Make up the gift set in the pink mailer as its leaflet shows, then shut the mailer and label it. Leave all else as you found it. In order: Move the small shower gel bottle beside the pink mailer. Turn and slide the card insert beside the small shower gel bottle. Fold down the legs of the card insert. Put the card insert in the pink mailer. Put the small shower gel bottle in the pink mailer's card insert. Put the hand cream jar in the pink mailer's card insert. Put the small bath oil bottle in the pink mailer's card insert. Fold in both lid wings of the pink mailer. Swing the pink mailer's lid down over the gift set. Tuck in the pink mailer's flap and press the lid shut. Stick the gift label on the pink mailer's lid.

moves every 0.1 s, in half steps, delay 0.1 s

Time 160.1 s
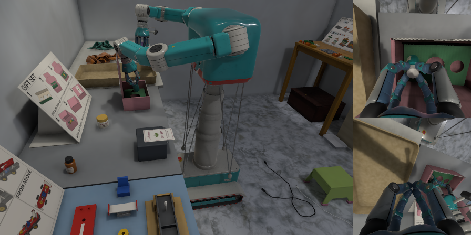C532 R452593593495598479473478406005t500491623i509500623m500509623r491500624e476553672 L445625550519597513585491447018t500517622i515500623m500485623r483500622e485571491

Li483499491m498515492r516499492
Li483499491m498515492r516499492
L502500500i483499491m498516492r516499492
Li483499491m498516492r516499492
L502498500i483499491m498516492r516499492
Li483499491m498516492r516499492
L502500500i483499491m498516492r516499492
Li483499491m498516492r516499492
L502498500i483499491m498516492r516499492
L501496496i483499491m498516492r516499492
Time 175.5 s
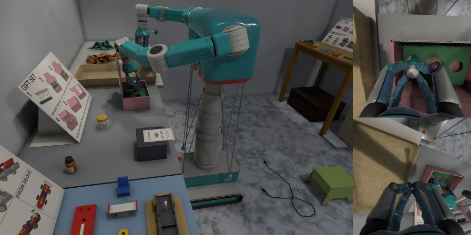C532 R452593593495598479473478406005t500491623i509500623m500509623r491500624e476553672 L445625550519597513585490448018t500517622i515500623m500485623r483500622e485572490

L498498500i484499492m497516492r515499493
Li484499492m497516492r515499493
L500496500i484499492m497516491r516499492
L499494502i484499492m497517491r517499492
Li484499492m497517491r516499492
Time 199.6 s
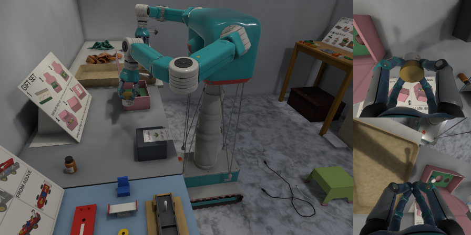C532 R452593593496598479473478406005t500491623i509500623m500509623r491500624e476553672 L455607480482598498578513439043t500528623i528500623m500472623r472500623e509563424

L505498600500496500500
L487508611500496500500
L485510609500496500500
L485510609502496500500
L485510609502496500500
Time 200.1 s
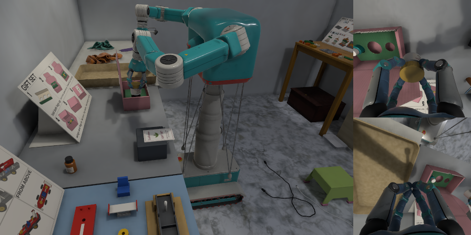C532 R451593593495598479473479406005t500491623i509500623m500509623r491500624e476553672 L455608506483598497581512442043t500528623i528500623m500472623r472500623e493566445

L484510607500496500500
L486510605500496500500
L486522590500496502500
L489538571500496502500
L493548539e497518538
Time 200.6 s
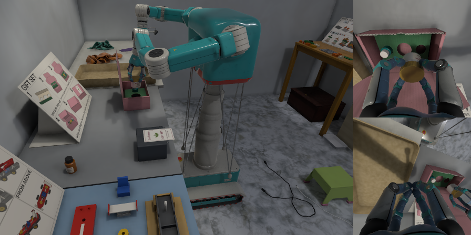C532 R452593593495598479473478406005t500491623i509500623m500509623r491500624e476553672 L450615534483599496583512446043t500528623i528500623m500472623r472500623e485569469

L497546513e503518512
L500526500
hold
L502496501
hold
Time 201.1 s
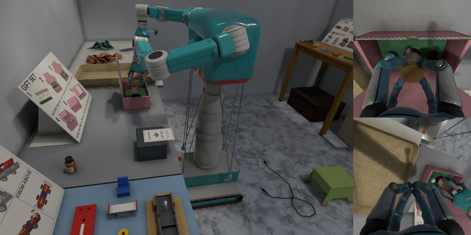C532 R451593593495598479473478406005t500491623i509500623m500509623r491500624e476553672 L449622536483598496583512446043t500528623i528500623m500472623r472500623e486572471

L502498500
L502506500
L502516500
L500520500
L500516500
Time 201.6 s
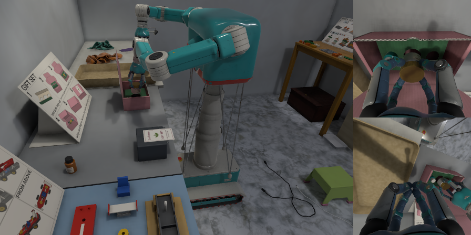C532 R451593593495598479473478406005t500491623i509500623m500509623r491500624e476553672 L449625536483599497583512446043t500528623i528500623m500472623r472500623e486574471

L502508500
hold
hold
hold
L502498500
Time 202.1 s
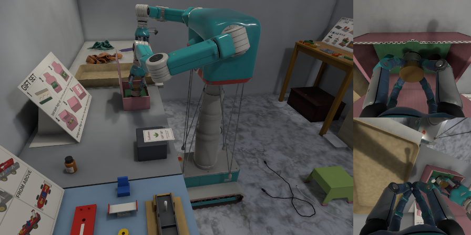C532 R451593593495598479473478406005t500491623i509500623m500509623r491500624e476553672 L449627536483598497583512446043t500528623i528500623m500472623r472500623e486575471

L502502500
L502506500
L500508502
L500508502
L502508501
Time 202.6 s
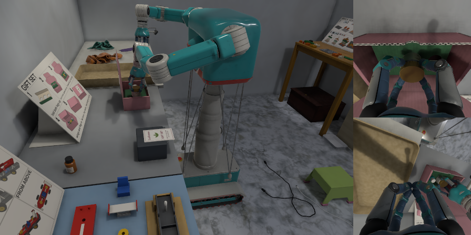C532 R451593593495598479473478406005t500491623i509500623m500509623r491500624e476553672 L449629536483598497583512446043t500527623i528500623m500471623r472500623e487576471

L502508500
L502506500
L502506501
L502508501
L502508500
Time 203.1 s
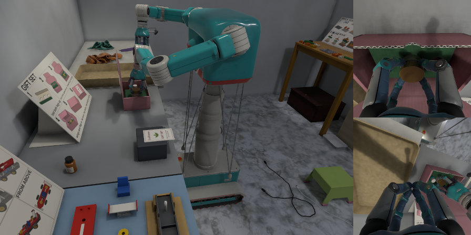C532 R451593593495598479473478406005t500491623i509500623m500509623r491500624e476553672 L449632536483598497583512446043t500527623i528500623m500471623r472500623e487577471

L502508500
L502506501
L502506501
L502504500
hold
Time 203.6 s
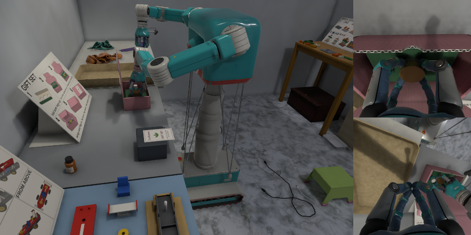C532 R452593593495598479473478406005t500491623i509500623m500509623r491500624e476553672 L449635536483598497583512446043t500527623i528500623m500471623r472500623e488579471

hold
Lt500494498i492500497m499509497r509500497
Lt500501500i499500500m500501500r501500500
Lt500502500i501500500m500499500r499500500
Lt500503500i502500500m500498500r498500500
Lt500503500i504500500m500497500r497500500
Lt500505500i506500500m500494500r494500500
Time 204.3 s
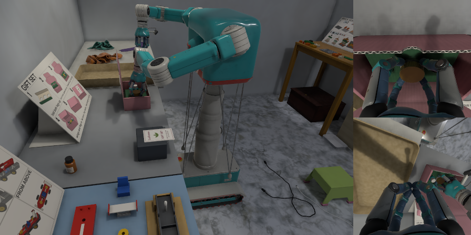C532 R451593593495598479473478406005t500491623i509500623m500509623r491500624e476553672 L449635536483599497583512446049t500531623i530500623m500468623r469500623e488579471

Lt500505500m500495500r495500500
L500496502i504500500m500497500r497500500
Li503500500
hold
Lt500501500i502500500
hold
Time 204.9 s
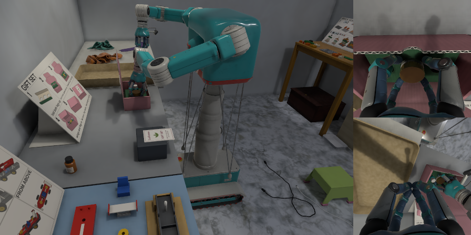C532 R451593593495598479473478406005t500491623i509500623m500509623r491500624e476553672 L449635536483599497583512446058t500536623i536500623m500464623r464500623e488579471

hold
L502470500
L503442497
L507428480500496500500i500500501
L516430459502492500500i499500500
L526444431501488498500
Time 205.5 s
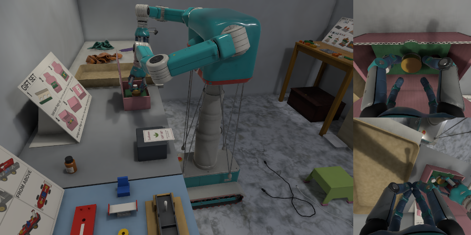C532 R451593593495598479473478406005t500491623i509500623m500509623r491500624e476553672 L451622532483599497585513448059t500536623i537500623m500464623r464500623e487574466

L533462411501484498500e521484412
L536472400503480497500e533490403
L537472395503480497500
L538474397503480497500
L538474399501480498500
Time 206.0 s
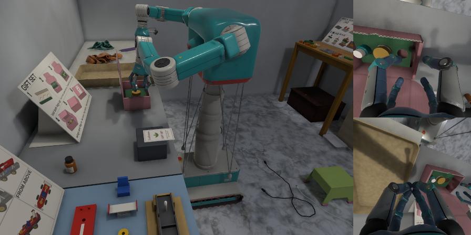C532 R451593593496598479473478406005t500491623i509500623m500509623r491500624e476553672 L459615509485599497592512462059t500536623i536500623m500464623r464500623e497571441

L538474399501480496500
L538472397503482495500
L538474397503482497500
L538474397503480497500
L538474399503480497500
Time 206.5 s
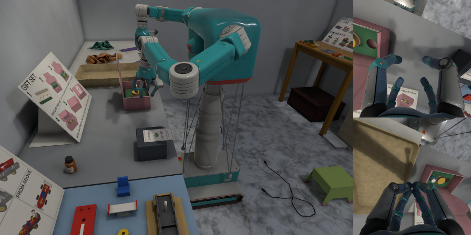C532 R451593593496598479473478406005t500491623i509500623m500509623r491500624e476553672 L469609481488599498597511479059t500536623i536500623m500464623r464500623e516566420

L538472399501482498500
L538474399501482498500
L536478400503480497500
L538488397503480495500
L537496395501480496500
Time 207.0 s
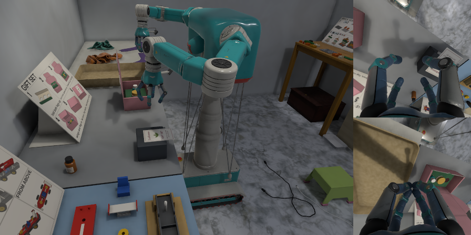C532 R452593593496598479473478406005t500491623i509500623m500509623r491500624e476553672 L479603454491600499600509498059t500536623i536500623m500464623r464500623e541554406

L537502395500480498500
L540504397501482498500
L538506397501482498500
L538506397501480496500
L537506395501480496500
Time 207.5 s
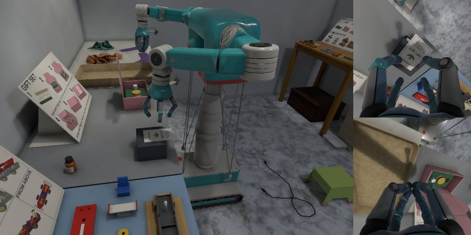C532 R452593593496598479473478406005t500491623i509500623m500509623r491500624e476553672 L491606423495600499598505517059t500536623i536500623m500464623r464500623e562540405

L537506395500480498500
L538506397500480498500
L540504397501480498500
L540506397501482498500
L538506397501482498500
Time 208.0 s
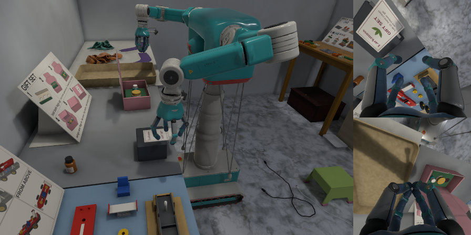C532 R452593593495598479473478406005t500491623i509500623m500509623r491500624e476553672 L500608398497600500594503534059t500536623i536500623m500464623r464500623e570530407

L536506400501482496500
L536504406499482496500
L530506424500486498500
L521502445500490500500
L511498472500494500500
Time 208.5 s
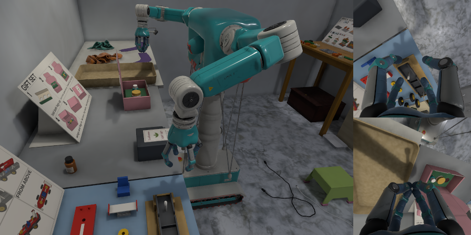C532 R452593593495598479473478406005t500491623i509500623m500509623r491500624e476553672 L508610375499600500588500547059t500536623i536500623m500464623r464500623e569533406

hold
hold
hold
hold
B500500494
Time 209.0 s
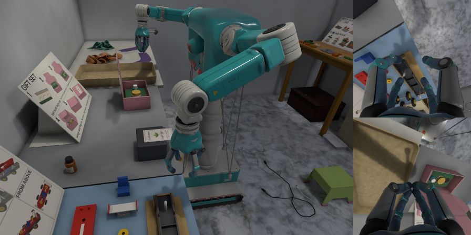C532 R452593593495598479473478406005t500491623i509500623m500509623r491500624e476553672 L509610372500600500587500549059t500536623i536500623m500464623r464500623e569533406

B500500482
B500500467
R503498503 L498496500 B500499455
L496498501 B500498445
B500497436
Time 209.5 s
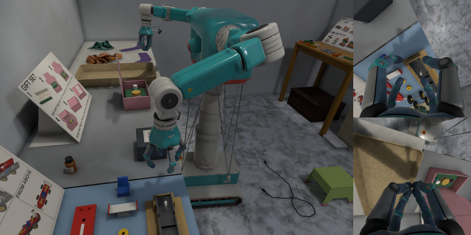C532 R457593605493598480462478410005t500491623i509500623m500509623r491500624e491553680 L488610378500600500593500538059t500536623i536500623m500464623r464500623e552534405

B500495429
L499496502 B500493427
R502496501 B500491423
B500489423
B501487426
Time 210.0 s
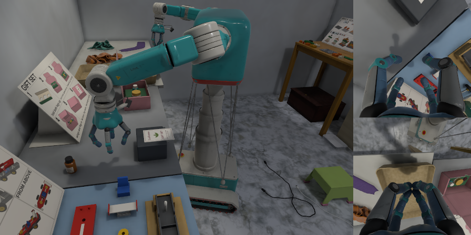C532 R475593627488598482440478423005t500491623i509500623m500509623r491500624e528553691 L444610401500600501599500512059t500536623i536500623m500464623r464500623e512534409

R500498500 B501485430
B502483437
B503481446
B503479459
R498498500 L501498498 B503478473
